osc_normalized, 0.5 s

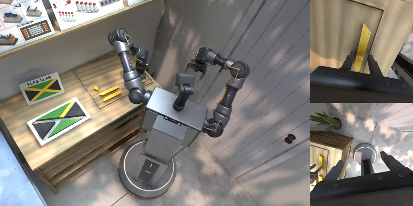R 456 -25 274, 0 0 -100, 0 -100 0, 110. L 357 351 65, 0 0 -100, -53 -85 0, 40. Base. Camera -751 62 1574, 54 5 -84, 35 -92 17

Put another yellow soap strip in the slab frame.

[0.000, 0.000, 0.000, 0.000, 0.000, 0.000, -1.00, 0.003, 0.010, -0.136, 0.000, 0.000, 0.000, 0.26, 0.000, 0.000, 0.000]
